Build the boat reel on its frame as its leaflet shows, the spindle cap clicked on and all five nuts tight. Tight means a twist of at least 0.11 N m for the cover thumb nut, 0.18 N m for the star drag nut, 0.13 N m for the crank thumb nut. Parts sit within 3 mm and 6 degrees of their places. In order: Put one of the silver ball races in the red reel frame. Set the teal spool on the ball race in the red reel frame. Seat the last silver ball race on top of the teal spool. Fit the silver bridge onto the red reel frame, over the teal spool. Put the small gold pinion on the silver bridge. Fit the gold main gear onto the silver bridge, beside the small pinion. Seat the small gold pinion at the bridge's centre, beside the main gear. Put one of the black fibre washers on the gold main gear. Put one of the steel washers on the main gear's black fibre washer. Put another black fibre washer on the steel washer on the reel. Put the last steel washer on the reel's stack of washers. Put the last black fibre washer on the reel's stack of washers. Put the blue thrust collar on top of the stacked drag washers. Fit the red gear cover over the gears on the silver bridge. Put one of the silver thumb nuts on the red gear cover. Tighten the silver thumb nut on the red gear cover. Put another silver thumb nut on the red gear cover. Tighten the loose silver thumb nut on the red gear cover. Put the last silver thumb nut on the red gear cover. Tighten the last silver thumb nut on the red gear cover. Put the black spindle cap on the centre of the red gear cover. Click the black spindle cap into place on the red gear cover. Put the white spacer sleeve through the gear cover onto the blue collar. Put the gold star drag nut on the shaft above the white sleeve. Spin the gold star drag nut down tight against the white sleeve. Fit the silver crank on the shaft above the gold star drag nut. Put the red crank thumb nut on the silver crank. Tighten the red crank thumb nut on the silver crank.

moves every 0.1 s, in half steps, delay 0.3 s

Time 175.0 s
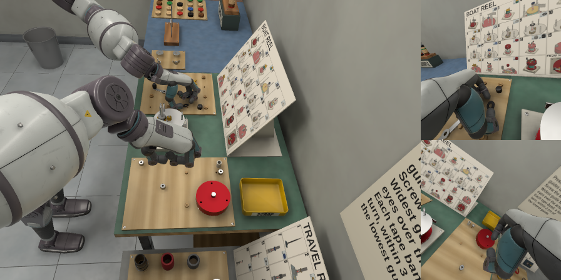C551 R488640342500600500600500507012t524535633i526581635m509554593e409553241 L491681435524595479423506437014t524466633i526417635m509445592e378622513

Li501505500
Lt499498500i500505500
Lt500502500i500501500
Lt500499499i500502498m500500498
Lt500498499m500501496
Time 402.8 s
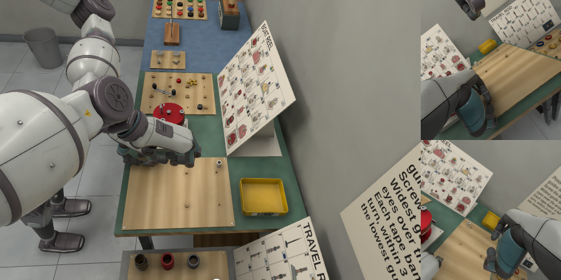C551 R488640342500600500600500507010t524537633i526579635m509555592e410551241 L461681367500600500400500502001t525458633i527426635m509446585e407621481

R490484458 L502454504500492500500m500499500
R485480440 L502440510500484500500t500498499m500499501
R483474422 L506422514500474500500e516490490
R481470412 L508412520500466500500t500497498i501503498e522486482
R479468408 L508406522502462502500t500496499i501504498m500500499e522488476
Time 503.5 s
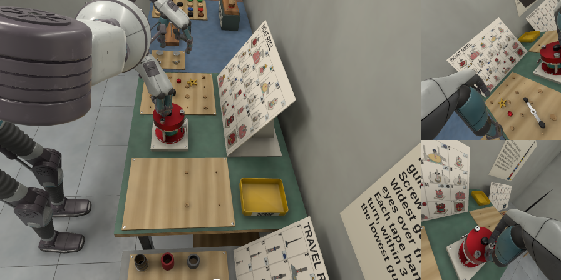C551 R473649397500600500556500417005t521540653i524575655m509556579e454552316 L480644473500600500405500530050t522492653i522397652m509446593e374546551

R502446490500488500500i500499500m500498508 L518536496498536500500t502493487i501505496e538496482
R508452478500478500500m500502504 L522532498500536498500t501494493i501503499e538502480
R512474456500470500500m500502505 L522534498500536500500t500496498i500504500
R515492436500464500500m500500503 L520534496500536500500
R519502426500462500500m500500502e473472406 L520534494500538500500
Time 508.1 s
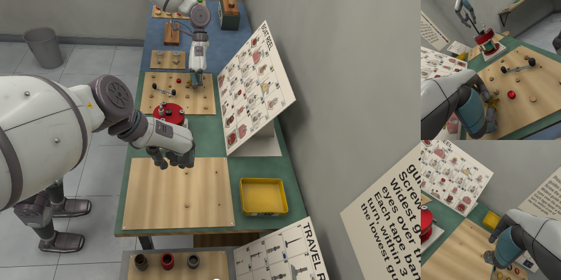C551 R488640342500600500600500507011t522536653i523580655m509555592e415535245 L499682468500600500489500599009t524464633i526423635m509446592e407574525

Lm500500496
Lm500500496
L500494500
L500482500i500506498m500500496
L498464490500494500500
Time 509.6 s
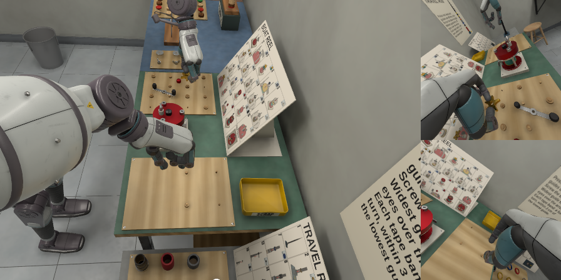C551 R488640342500600500600500507011t522536653i523580655m509555592e415535245 L493660451500600501452499588008t524463633i526424635m509445579e403552534

L484458452498472502500e494498506
L482458448498468502500e486532512
L482456444500464500500e494534506
L479464436500462500500e508530492
L473480424500462500500e524534478
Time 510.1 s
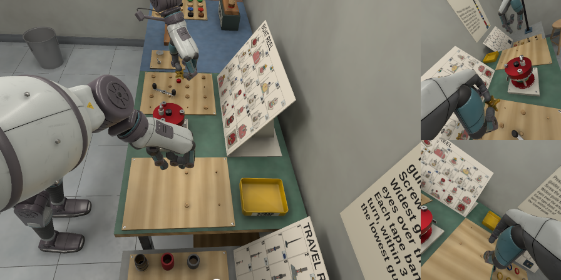C551 R488640341500600500600500507011t522536653i523580655m509555592e416535245 L488648438500600500430500572008t524463633i526424635m509445579e405539533

L475488418502462498500e536538466
L473498418502460500500e548540454
L473502418500460500500e554538444
L473502420500464498500e555534438
L475502428502468498500
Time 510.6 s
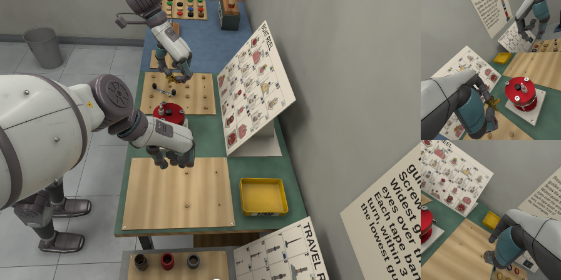C551 R488640342500600500600500507011t522536653i523580655m509555592e415535245 L482640420500600500410500544008t524463632i526424635m509445579e408548530

L478506444502474500500
L486510466502484502500
L494512484
L498510496500498500500
hold
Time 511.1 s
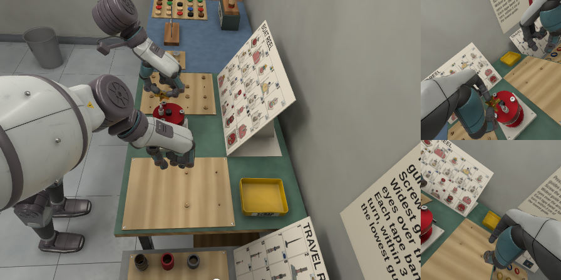C551 R488640342500600500600500507011t522536653i523580655m509555592e416535245 L476640401501600500401501514008t524463632i526424635m509445579e421557515

hold
hold
L500504498
L498510498
L498518498
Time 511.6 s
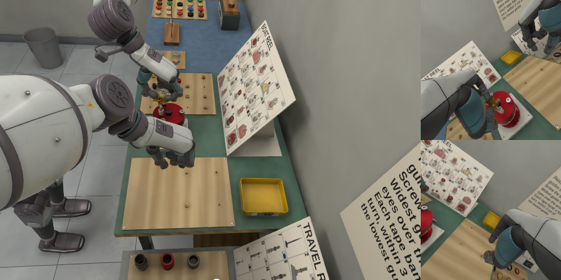C551 R488640342500600500600500507011t522536653i523580655m509555592e415535245 L475641400500600500401500510008t524463632i526424635m509445579e422559513

R500500500 L500520500
L500518500e502504496
L500512500
L500508500
L500508502
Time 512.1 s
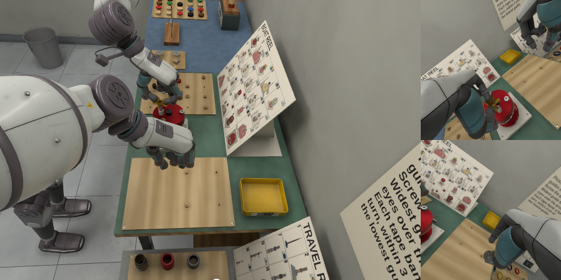C551 R488640342500600500600500507011t522536653i523580655m509555592e415535245 L475645399500600500401500511008t524463632i526424635m509445579e422561512

L502506502t501495499i501506497m500499499
L502502500
L502500498
L500502496
L498502496
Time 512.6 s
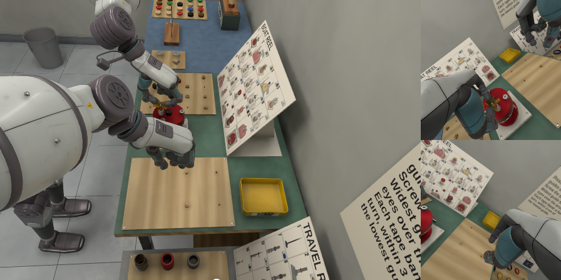C551 R488640341500600500600500507011t522536653i523580655m509555592e415535245 L475647399500600500401500511008t524463633i526424635m509445579e422561512

L496502500
L496502502
hold
L500504502
L502504504
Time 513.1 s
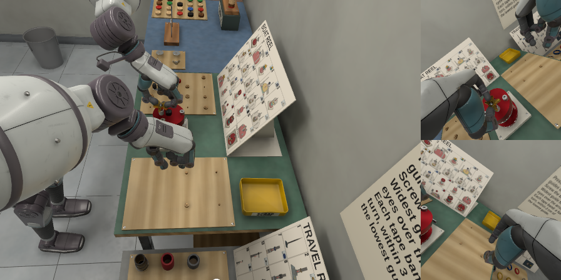C551 R488640341500600500600500507011t522536653i523580655m509555592e415535245 L475647399500600500401500511008t524463633i526424635m509444578e422562511

L502504502
L502500498
L502500496
L500502496
L498502498
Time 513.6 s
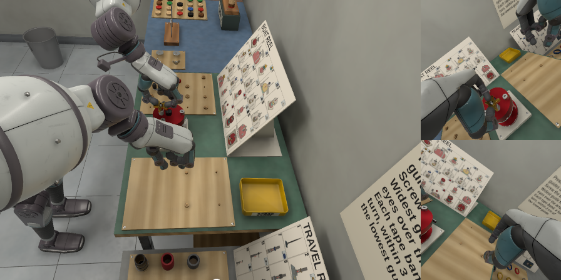C551 R488640341500600500600500507011t522536653i523580655m509555592e415535245 L475648399500600500401500511008t524463633i526424635m509444578e422562512

hold
L498502500
L498502502
L498504500
L500506500
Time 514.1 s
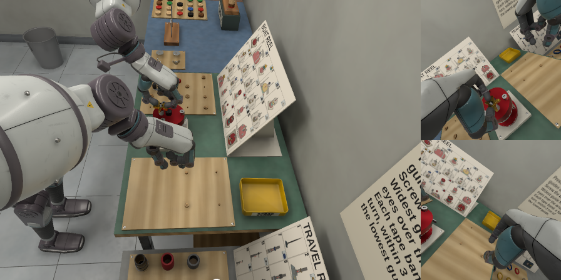C551 R488640342500600500600500507011t522536653i523580655m509555592e415535245 L475648399500600500401500511008t524463633i526424635m509444578e422562511

hold
hold
hold
L500504500
L500508500502504500500
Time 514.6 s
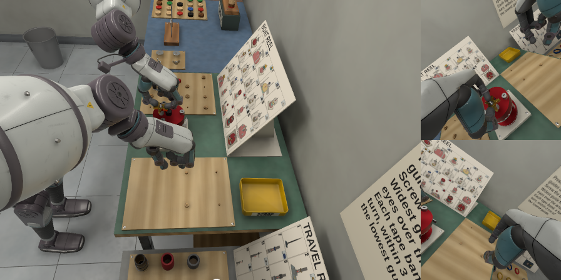C551 R488640342500600500600500507011t522536653i523580655m509555592e415535245 L475649399500600500401500511008t524463633i526424635m509444578e422563511

L502506498502516500500
L502504498500530502500e494480514
L502504498500538502500
L502504498500540500500
L502504498500540500500e494474514
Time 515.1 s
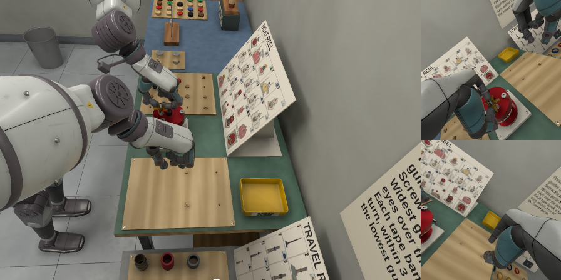C551 R488640342500600500600500507011t522536653i523580655m509555592e415535245 L475650399501600501401500515009t524463633i527424634m509444578e422563512

L502504498500540500500
L502504498500540500500
L502504498498536502500
L502504498498522502500
L500502500500510500500
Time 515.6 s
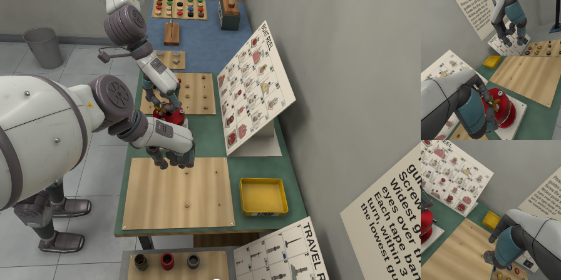C551 R488640342500600500600500507011t522536653i523580655m509555592e415535245 L476650399501600501413500549009t524463633i527424634m509444578e420556516

L500502500e504492496
hold
hold
Lt501495499i500504499
Lt500499500i500501500
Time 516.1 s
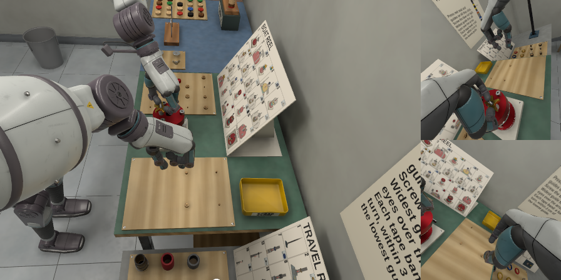C551 R488640342500600500600500507011t522536653i523580655m509555592e415535245 L476650398500600500423500563009t524463633i527424634m509444578e421551516

L500504500t500501500i500499500
hold
Lt500501500i500499500
Lt500502500i500499500
Lt500504500i499497500
Lt500506501i499495500
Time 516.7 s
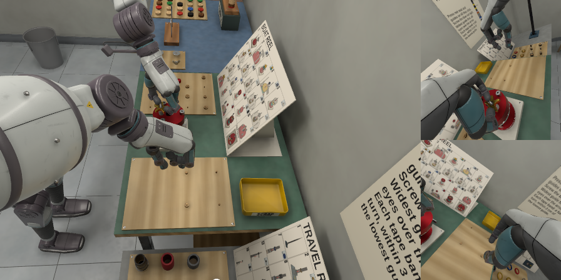C551 R488640342500600500600500507011t522536653i523580655m509555592e415535245 L476650398500600500423500563010t524464633i526423634m509444578e421551516

Lt500504500
Lt500501500i499496500m500501504
L500498500t501498499i500498500m500502508
L500488500m500501511
L500476500t500498500m500501509
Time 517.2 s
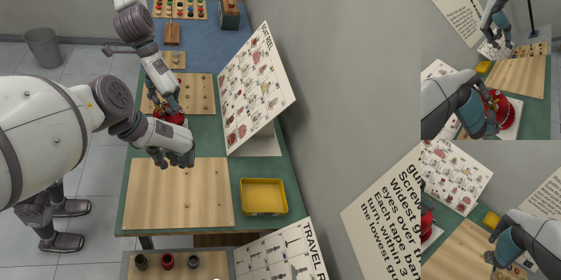C551 R488640341500600500600500507011t522536653i523580655m509555592e415535245 L476650398500600500423500563018t524470634i526419635m509444578e421551516

L498464500m500499506
L492460502500496502500t500502500i500497500m500500504
L484464504500488502500t500506500i499494500
L474474506500480500500t500509501i498491501
L468482508500476500500t496510507i497490507e488506512
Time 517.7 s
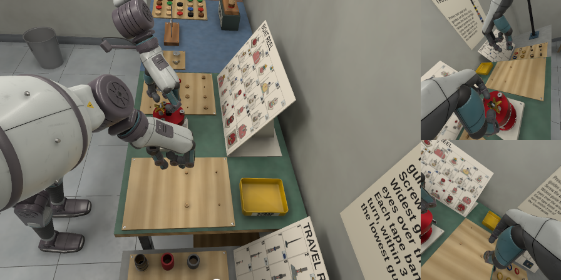C551 R488640341500600500600500507011t522536653i523580655m509555592e415535245 L476646398501600500423500564016t524468633i526417635m509446590e420548517

L468484508500476500500t496511512i497489512e490504510
L474486506500482500500t497511516i497489516
L480494504502488500500t500510513i499494512
L492498502502494500500t502509508i500491507
Lt502508503i500491503
